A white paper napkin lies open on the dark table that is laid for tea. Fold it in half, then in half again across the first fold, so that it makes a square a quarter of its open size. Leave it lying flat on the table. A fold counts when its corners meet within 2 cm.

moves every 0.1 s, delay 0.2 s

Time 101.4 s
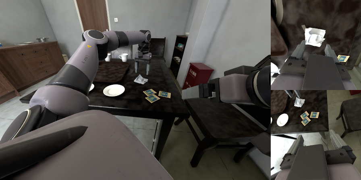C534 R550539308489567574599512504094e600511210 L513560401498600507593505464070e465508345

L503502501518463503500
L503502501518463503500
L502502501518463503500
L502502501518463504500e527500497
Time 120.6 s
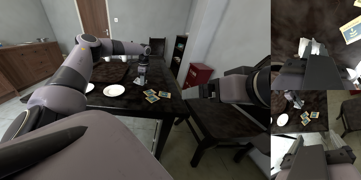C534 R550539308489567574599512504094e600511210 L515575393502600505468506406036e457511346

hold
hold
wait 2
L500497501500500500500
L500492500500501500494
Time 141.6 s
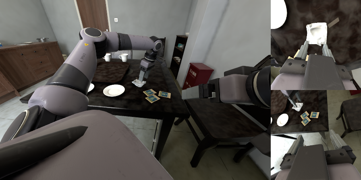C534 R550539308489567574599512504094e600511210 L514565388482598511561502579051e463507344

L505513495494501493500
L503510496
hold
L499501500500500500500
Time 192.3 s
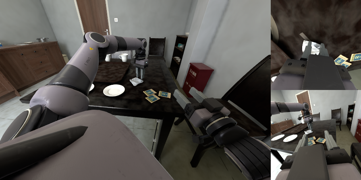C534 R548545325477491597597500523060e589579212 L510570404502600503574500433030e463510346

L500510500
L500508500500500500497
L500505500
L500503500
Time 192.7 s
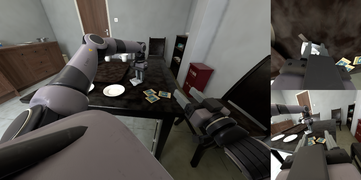C534 R548545325477491597597500523060e589579212 L510575404503600504574500433030e462512346

L500503500500500500509
hold
hold
hold
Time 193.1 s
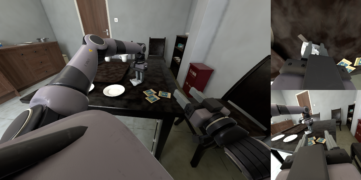C534 R548545325477491597597500523060e589579212 L510575404503600504574501433027e462512347

hold
hold
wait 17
L500503500501500501500
hold
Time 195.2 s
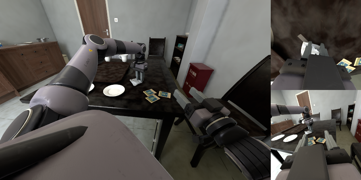C534 R548545325477491597597500523060e589579212 L510575404503600504574501433029e462512347

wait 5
L500500500
hold
hold
L500501500
L500501500500500500503
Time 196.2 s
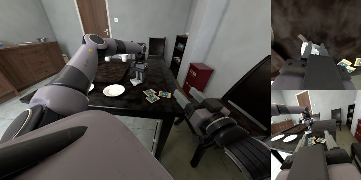C534 R548545325477491597597500523060e589579212 L510575404502600505574502433029e462512346

hold
L500501500500500500507
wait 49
L500501500500500500503
hold
L500501500500500500505
hold
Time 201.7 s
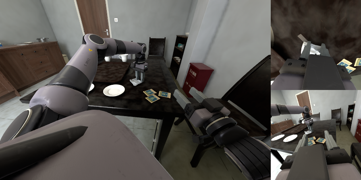C534 R548545325477491597597500523060e589579212 L510575404502600505574502433036e462512346

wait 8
L500503500
L500504500500500500504
hold
hold
hold
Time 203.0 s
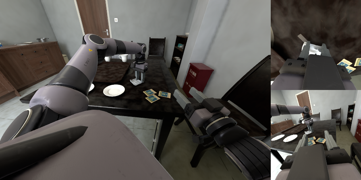C534 R548545325477491597597500523060e589579212 L510575404502600505574502433040e462512346

L500505500500500500504
hold
L500504500500500500505
hold
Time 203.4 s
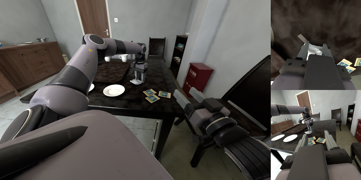C534 R548545325477491597597500523060e589579212 L510575404502600505574502433047e462512347

hold
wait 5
L500496501
L500487501
L500480501500500500497
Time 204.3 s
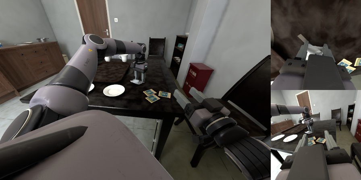C534 R548545325477491597597500523060e589579212 L510575404502600505574502433051e462512347

L499478498500500500528
L493477493497500501500
L488477488495500502500
L491485491
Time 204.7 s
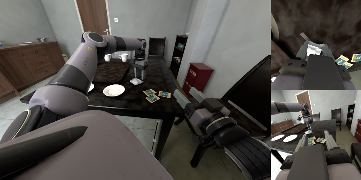C534 R548545325477491597597500523060e589579212 L510569403502600505574502433052e462510345

L497495496
hold
hold
hold
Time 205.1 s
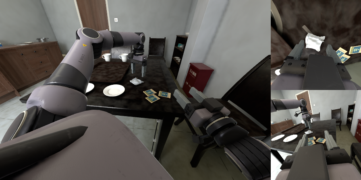C534 R548545325477491597597500523060e589579212 L507562400500600500574500433080e460507344

hold
L500501498504486499503
L499501497508472498506
L499500496510465497500
L499501496510465497507
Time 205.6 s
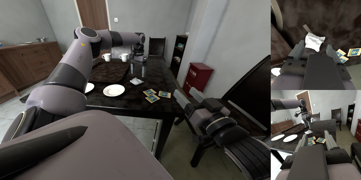C534 R548545325477491597597500523060e589579212 L506563400501600504582502443080e458506344

L499501496510465497500
L499501497510464497500
L500502498511466500500
L499502498513467503500
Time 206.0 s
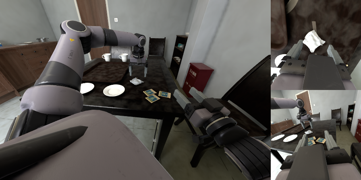C534 R548545325477491597597500523060e589579212 L506563398499598519600503491089e451502341

L499502499516468507500
L499502499517469509500e528494498
L500503500517470510500e529506504
L500503501517469510500e532514507
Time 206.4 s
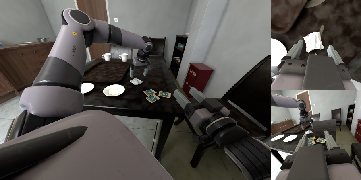C534 R548545325477491597597500523060e589579212 L506563398481592535593505537089e456496338

L500502501518469511500e536519508
L500502500516471510500e536520506
L500502499510482506500
L500500499504493502500
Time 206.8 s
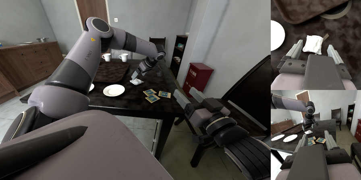C534 R548545325477491597597500523060e589579212 L506565398451577542567503574089e470501341

hold
hold
hold
L498500501494509495486
L497499501487518489471
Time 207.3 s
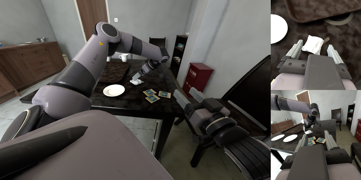C534 R548545325477491597597500523060e589579212 L506565397444572540558500581089e476504341

L496498501484522486500
L497498501483523487460
L497500501484522487460
L497501500484522487462
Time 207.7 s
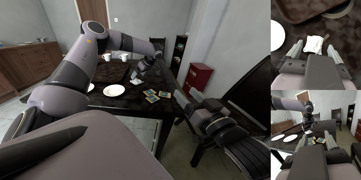C534 R548545325477491597597500523060e589579212 L505564398462584538574503567089e464503342

L497503500484523490500
L498505501485525493474
L499508501486526496500
L499510500486527497489
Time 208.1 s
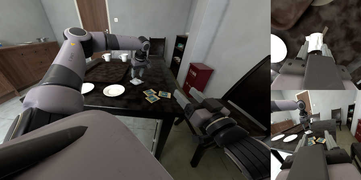C534 R548545325477491597597500523060e589579212 L503565398488596525592502539040e450507344

L499511500487527498500
L499512500488525498500
L500512500492516499500
L501512500
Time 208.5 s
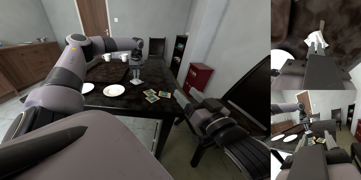C534 R548545325477491597597500523060e589579212 L503569398499600507600501502012e450512345

L501511500
L500510500
L499509500
L500506500
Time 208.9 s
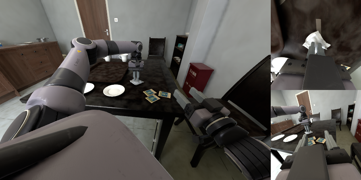C534 R548545325477491597597500523060e589579212 L503573398500600500599500488012e452514347

L500503500
hold
hold
L499503498500502500500
L499502495500504500500
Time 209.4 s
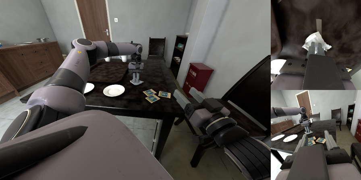C534 R548545325477491597597500523060e589579212 L503576398500600500599500488012e452515347

L498502491500507500500
L497502487500511500500
L496502484499513500500
L497503483499514501500
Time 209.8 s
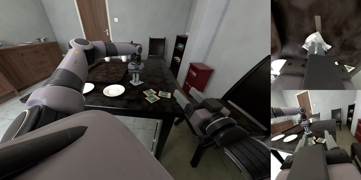C534 R548545325477491597597500523060e589579212 L502576396500600501598500481012e450515347

L497503483500515501500
L497502482500515500500
L496502483499515500500
L496503483499516500500
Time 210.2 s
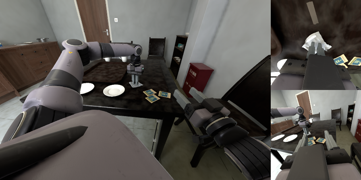C534 R548545325477491597597500523060e589579212 L501576389500600501592500461012e444515346

L497503483500517500500
L497502483500518500500
L497503483499518501500
L497503483499517501500
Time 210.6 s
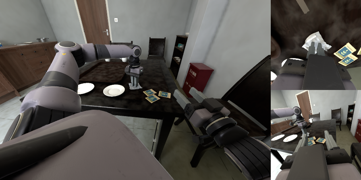C534 R548545325477491597597500523060e589579212 L500575382501600501581500441012e438517344

L497503483500515501500
L497503483500512500500
L497503482499510500500
L497503482499508500500
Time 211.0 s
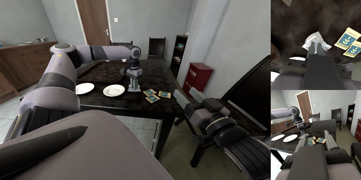C534 R548545325477491597597500523060e589579212 L499575376500600501565501424012e435518344

L498503483499507501500
L498503483499506501500
L498503482499505500500
L497503482499505500500
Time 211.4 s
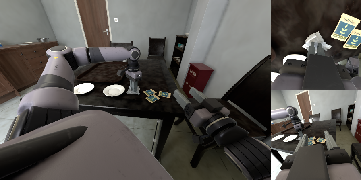C534 R548545325477491597597500523060e589579212 L499575369500600501556500417012e431520343

L498503483500505500500
L498503483500504500500
L498503483499505501500
L498502483499508501500
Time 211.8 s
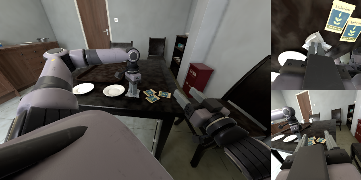C534 R548545325477491597597500523060e589579212 L498575362501600501550500413012e428522342

L499502484499510500500
L499502487499510500500
L499503492500508500500
hold
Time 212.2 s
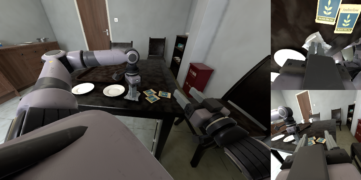C534 R548545325477491597597500523060e589579212 L498575356501600500540500408012e427524341

L499502498
hold
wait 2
L500503497499503501500
L500503494499507501500
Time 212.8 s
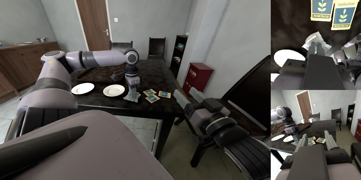C534 R548545325477491597597500523060e589579212 L498575354501600501535500406012e426524341

L499502490499512500500
L499502488500515500500
L499503487500516500500
L499503486500516500500
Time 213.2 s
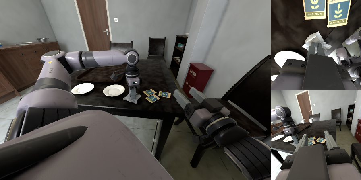C534 R548545325477491597597500523060e589579212 L497575351500600500524500403012e426524341

L498502486499516500500
L498502486499517500500
L498503487500517501500
L498503487500516501500
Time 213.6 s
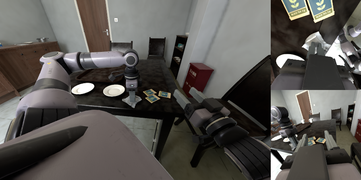C534 R548545325477491597597500523060e589579212 L497575346500600500501500400012e425525340

L498502489500514500500
L498502492499510500500
L499502496499506500500
hold
